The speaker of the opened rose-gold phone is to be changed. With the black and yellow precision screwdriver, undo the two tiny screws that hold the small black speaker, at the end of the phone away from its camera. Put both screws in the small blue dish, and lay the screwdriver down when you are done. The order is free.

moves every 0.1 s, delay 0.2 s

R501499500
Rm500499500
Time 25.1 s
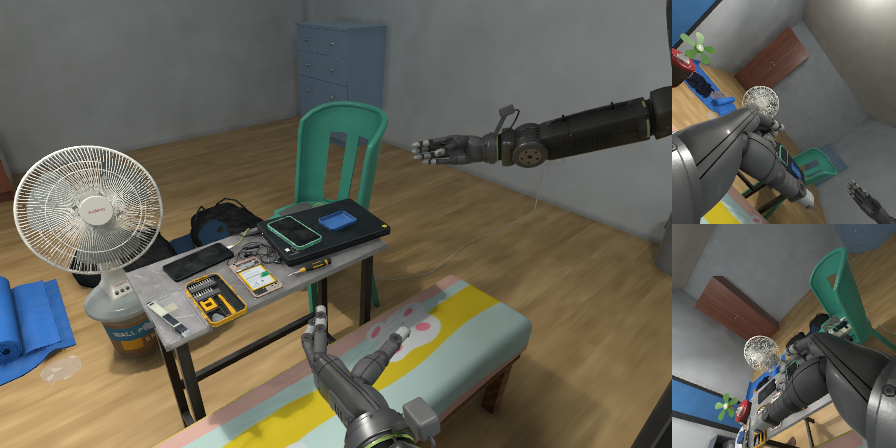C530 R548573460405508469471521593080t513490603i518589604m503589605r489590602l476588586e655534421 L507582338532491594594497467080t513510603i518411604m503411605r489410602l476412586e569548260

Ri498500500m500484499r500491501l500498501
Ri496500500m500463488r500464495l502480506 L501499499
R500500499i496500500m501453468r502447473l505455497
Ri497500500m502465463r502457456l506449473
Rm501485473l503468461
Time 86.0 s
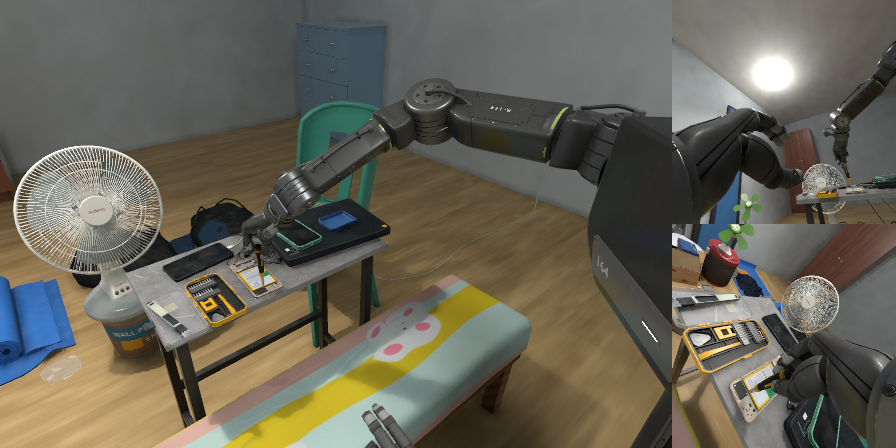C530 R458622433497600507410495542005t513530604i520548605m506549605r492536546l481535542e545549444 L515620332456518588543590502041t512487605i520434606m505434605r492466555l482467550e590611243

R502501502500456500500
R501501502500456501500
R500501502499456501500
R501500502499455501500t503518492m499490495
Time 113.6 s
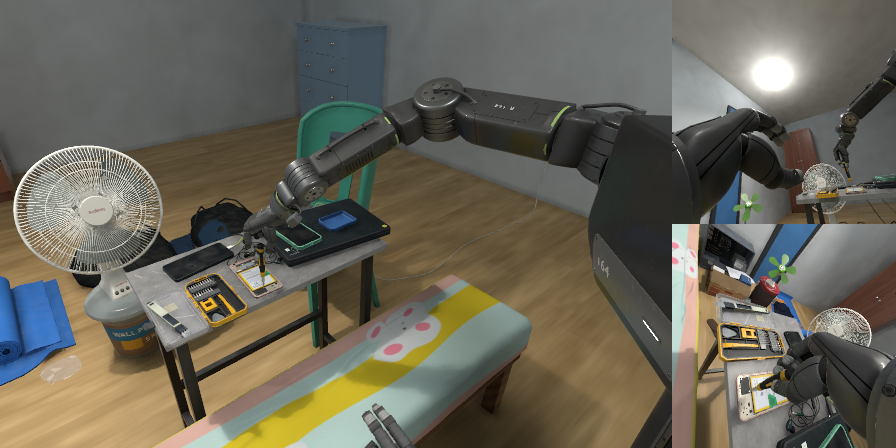C530 R458623434497600502401497512005t512530604i520548605m504549604r492536546l481535542e550550449 L515620332456518588543590502041t512487605i520434606m505434605r492466555l482467550e590611243

R500501502499455501500
R500501501499454501500
R501500500498457501500
R502497499498469501500
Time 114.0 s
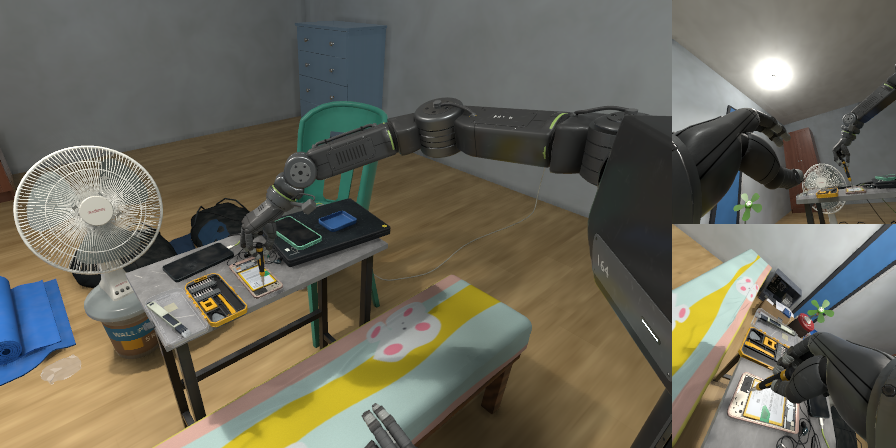C530 R458622435497600500410497456005t512530604i520548605m504549604r492536546l481535542e551559449 L515620332456518588543590502041t512487605i520434606m505434605r492466555l482467550e590611243

R502494498498486501500
R502494499500511501500
R502495499501532500500t500512496i498493497m501495498e523483532
R503497499501545500500t500513495i498492497m501494498e524473533
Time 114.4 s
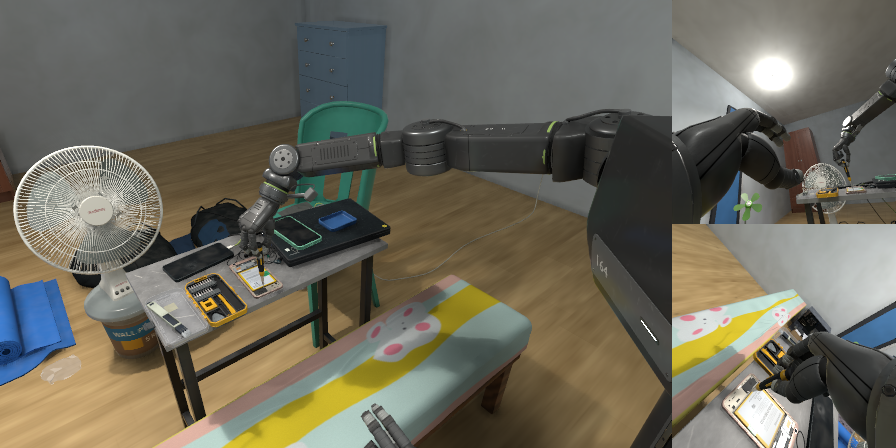C530 R458622435496600497433495426005t513530604i520548605m504549604r492536546l481535542e544565440 L515621332456518588543590502041t512487605i520434606m505434605r492466555l482467550e590611243

R503498497499549501500t501515494i498491496m501493497
R503500496499549501500t502517493i498490496m500492496
R502499496498547501500t502518493m500491496e498472501
R502499497499547501500
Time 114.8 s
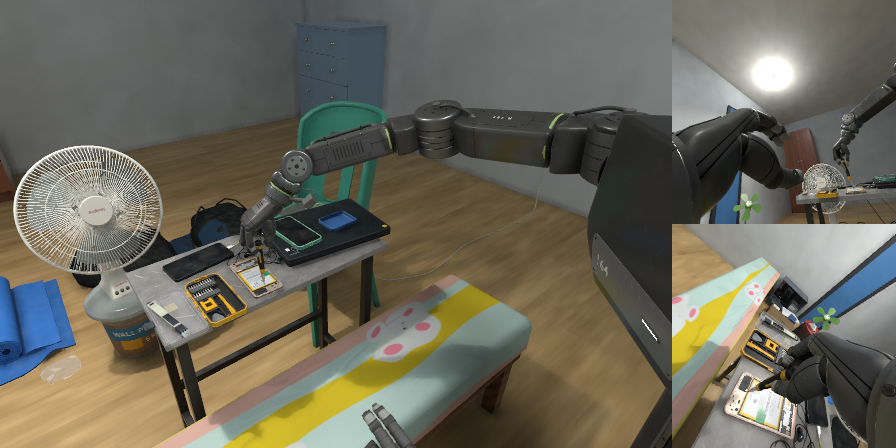C530 R458621435497600501408497461005t512530604i520548605m505549605r492536546l481535542e551557450 L515620332456518588543590502041t512487605i520434606m505434605r492466555l482467550e590611243

R500498498500551501500
R499497499501555502500
R498497499501559502500e476500473
R498497499501560502500
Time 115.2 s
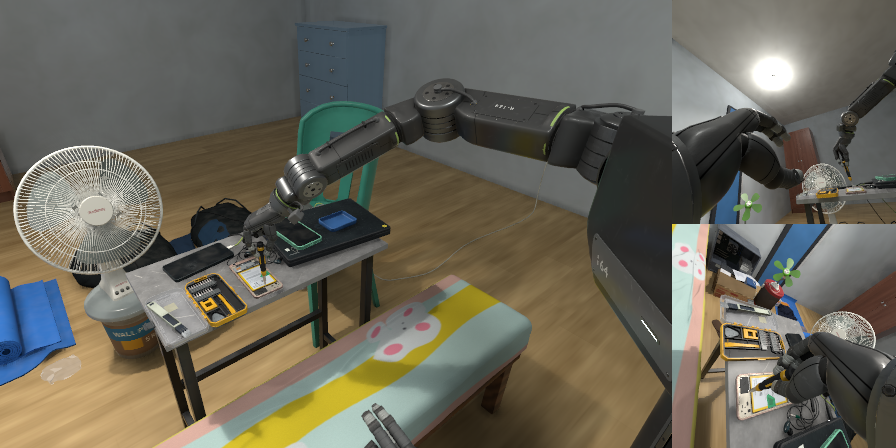C530 R459622434498600502401498514005t512530604i520548605m505549605r492536546l481535542e550549449 L515620332456518588543590502041t512487605i520434606m505434605r492466555l482467550e590611243

R499498499501560501500e467506457
R500500499501558500500
R501500498501543499500
R502500497501525499500e485507473
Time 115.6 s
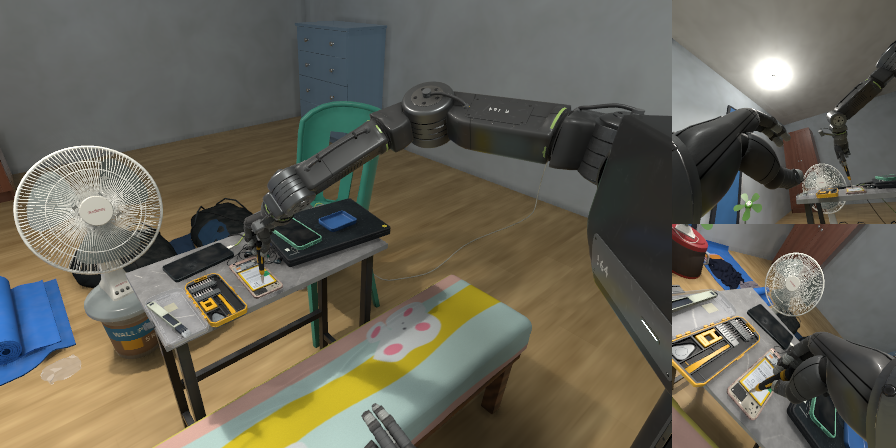C530 R458621434498600503432496573005t512530604i520548605m505549605r492536546l481535542e542550440 L515620332456518588543590502041t512487605i520434606m505434605r492466555l482467550e590611243

hold
Rt502512495i498493497m500494497
Rt502512496
hold
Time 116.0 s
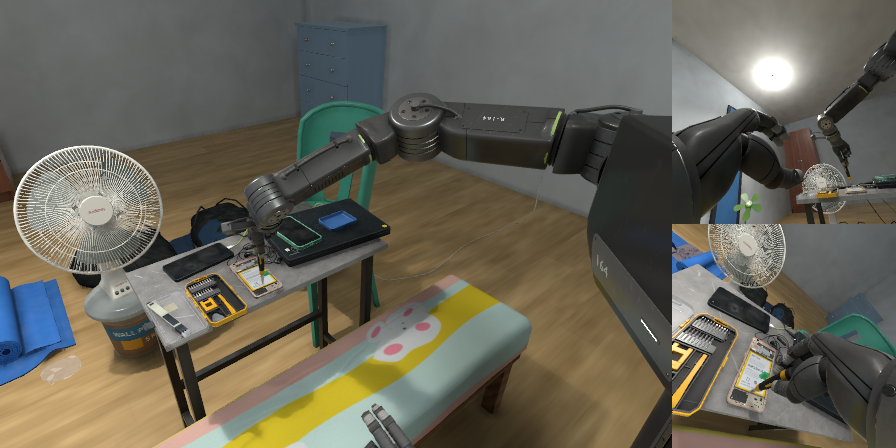C530 R458621434500600504463496593005t512530604i520548605m505549605r492536546l481535542e536552430 L515620332456518588543590502041t512487605i520434606m505434605r492466555l482467550e590611243

hold
hold
hold
hold
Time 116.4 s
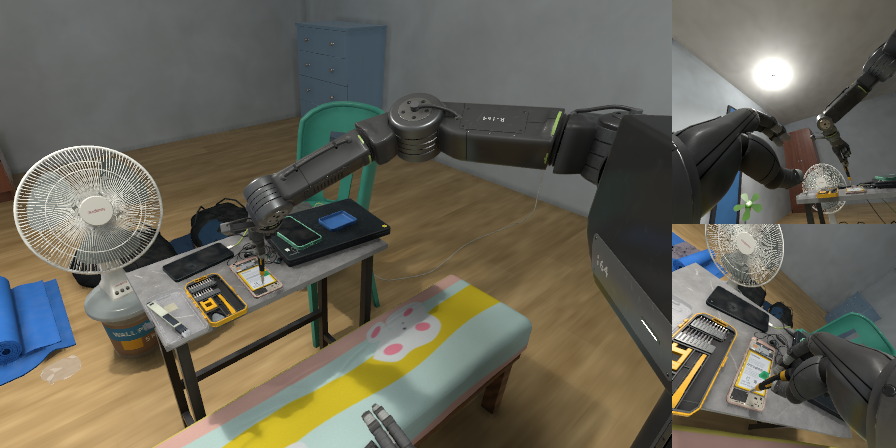C530 R458621434500600505464496593006t512530604i519548605m505549605r492536546l481535542e536552429 L515621332456518588543590502041t512487605i520434606m505434605r492466555l482467550e590611243

R501500501
R501501501
hold
R501502500
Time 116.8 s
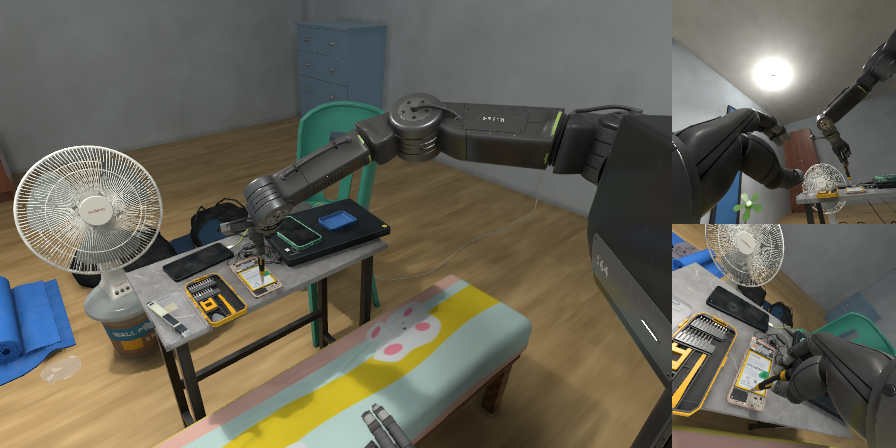C530 R458622434500600505464496593006t512530604i519548605m505549605r492536546l481535542e536552429 L515620332456518588543590502041t512487605i520434606m505434605r492466555l482467550e590611243

R501502500
R501502500
hold
hold
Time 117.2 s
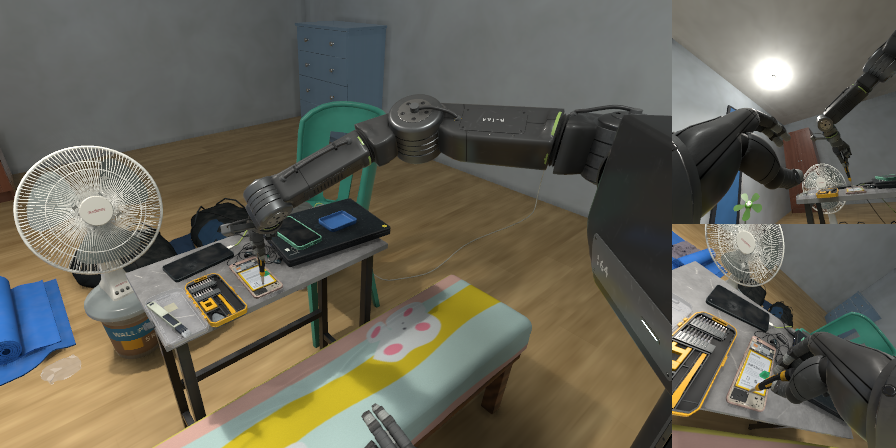C530 R458622434500600505464496593006t512530604i519548605m505549605r492536546l481535542e536553429 L515620332456518588543590502041t512487605i520434606m505434605r492466555l482467550e590611243

hold
hold
hold
hold
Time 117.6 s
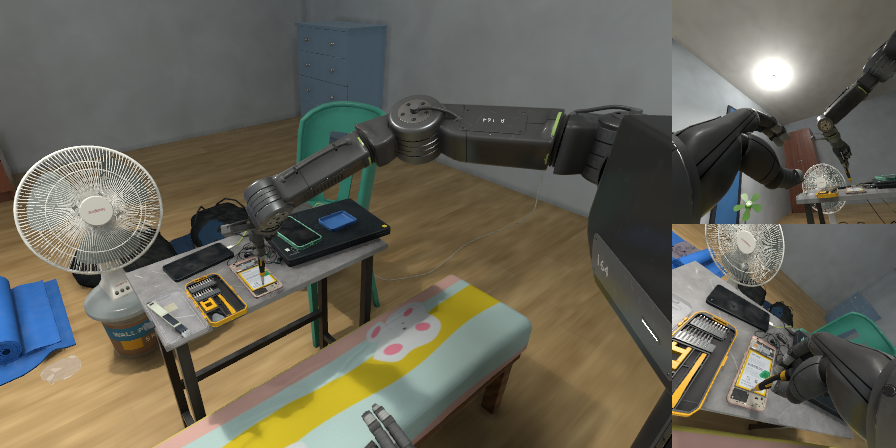C530 R458623434500600505464496593006t512530604i519548605m505549605r492536546l481535542e536553429 L515620332456518588543590502041t512487605i520434606m505434605r492466555l482467550e590611243

R501497500t503513496
R502493500t503515494m500493497
R502493500t503513496m500494498
hold
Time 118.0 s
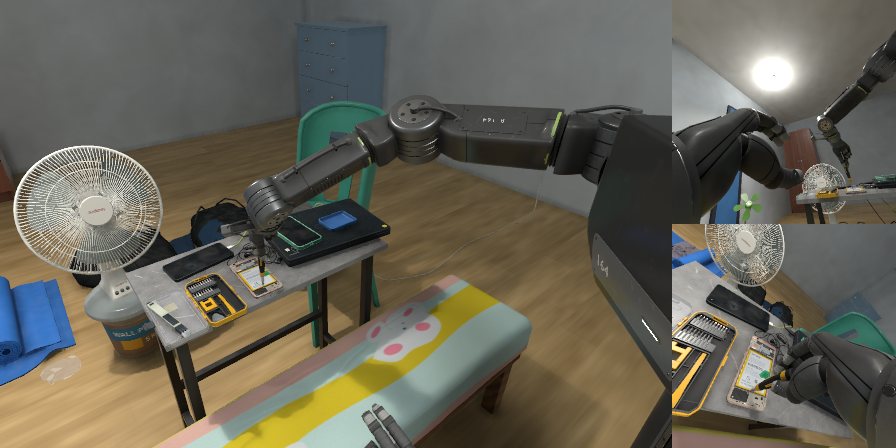C530 R458623434500600505464496593006t512530604i519548605m505549605r492536546l481535542e536553429 L515621332456518588543590502041t512487605i520434606m505434605r492466555l482467550e590611243

R502497499
Rt502513495m500494497
hold
hold
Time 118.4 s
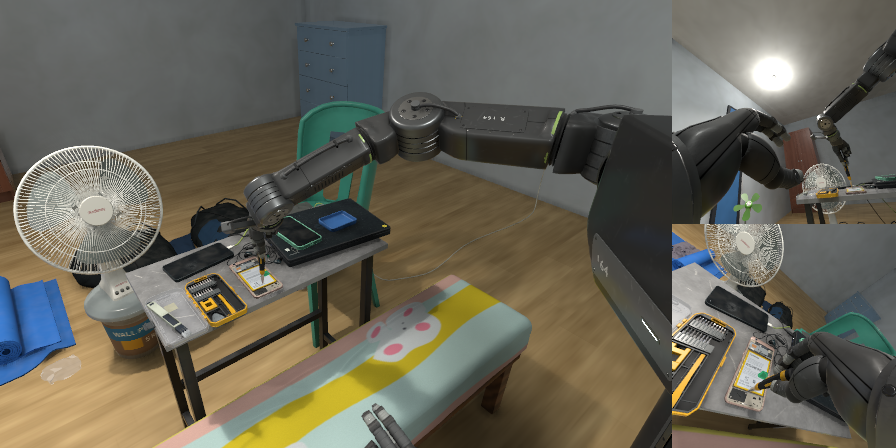C530 R458621434500600505464496593006t513530604i519548605m505549605r492536546l481535542e536552430 L515620332456518588543590502041t512487605i520434606m505434605r492466555l482467550e590611243

hold
hold
hold
hold
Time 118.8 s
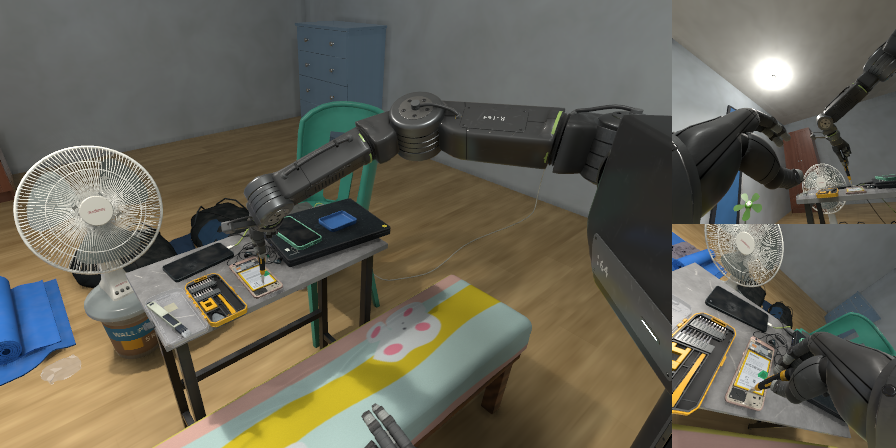C530 R458621434500600505464496593006t513530604i519548605m505549605r492536546l481535542e536552430 L515620332456518588543590502041t512487605i520434606m505434605r492466555l482467550e590611243

hold
R501501501
R501503501
R501504501
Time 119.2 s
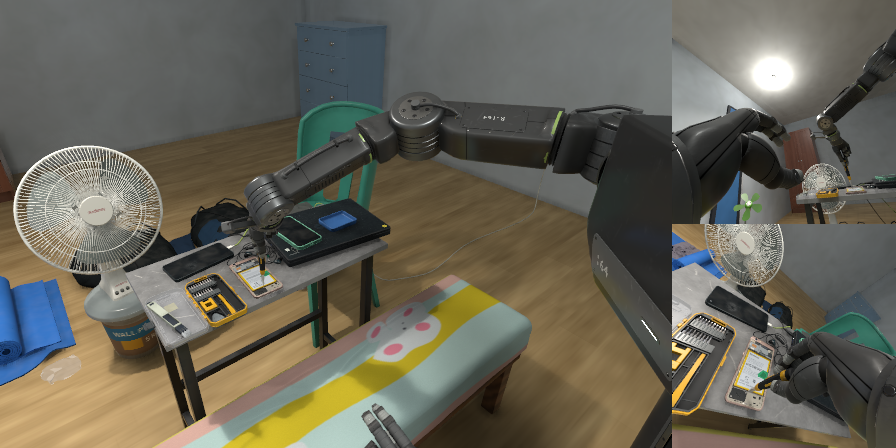C530 R458621434500600505464496593006t513530604i519548605m505549605r492536546l481535542e536552430 L515620332456518588543590502041t512487605i520434606m505434605r492466555l482467550e590611243

R501503500
R501502500t501513496i499493498
R501502500
hold
